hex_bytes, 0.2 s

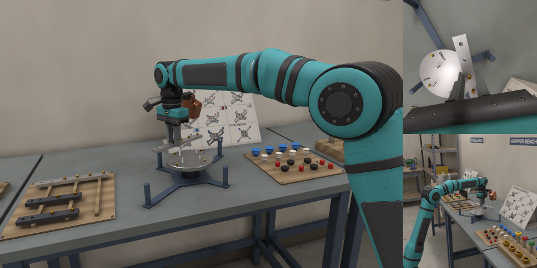R -101 305 872, -1 100 -1, -73 0 69, 23. Camera 412, -1 30 95, 100 2 0

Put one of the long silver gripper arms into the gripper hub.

5CA70B7D37FF7F5735FEA
